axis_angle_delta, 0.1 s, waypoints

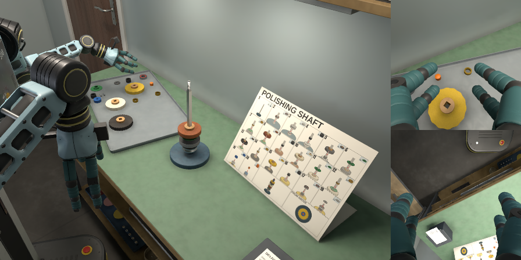R 339 -331 353, 0 0 -100, 0 100 0, 112, tips 19 -66 131, 19 66 131, -19 66 131, -19 -66 131. L 446 595 146, 86 -4 -51, -4 -100 1, 49, tips 19 32 131, 19 -33 131, -19 -32 131, -19 32 131. Base. Camera 453 -816 812, 16 78 -60, 98 -20 0

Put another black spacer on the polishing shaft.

right position: 0.0 -0.1 0.0; rotation: -0.16 -0.97 -0.19 0.1
left position: -2.5 9.7 -4.3; rotation: 0.05 -0.01 1.00 10.3; gripper: 4.8; index: 0.0 0.0 0.0; middle: 0.0 0.0 0.0; ring: 0.0 0.0 0.0
base: 0.0 0.0 0.0
